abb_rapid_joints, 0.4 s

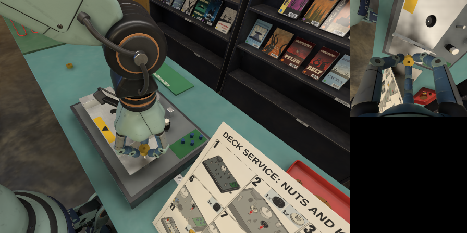R joints 20 -13 133 5 50 -12, 258 -92 931, 0 0 -100, 98 -17 0, 21, tips 0 -19 146, 16 9 145, -16 9 145. Torso joints 155. Base. Camera 138 -286 1295, 49 45 -75, 72 -69 6
MoveAbsJ [19.7,-13.2,132.7,4.8,50.0,-12.4], vmax, fine, tool0;
g_MoveTo 21.1;
Set_thumb [0.0,-18.9,145.5];
Set_index [16.1,8.9,145.3];
Set_middle [-16.1,8.9,145.3];
Set_torso [155.0];
Set_base [0.0,0.0,0.0];

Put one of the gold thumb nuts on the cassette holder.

MoveAbsJ [19.9,-12.8,133.1,4.9,49.2,-12.8], vmax, fine, tool0;
g_MoveTo 6.2;
Set_thumb [0.0,-15.8,144.2];
Set_index [11.3,6.4,143.4];
Set_middle [-11.3,6.4,143.3];
Set_base [-0.1,-0.1,0.0];
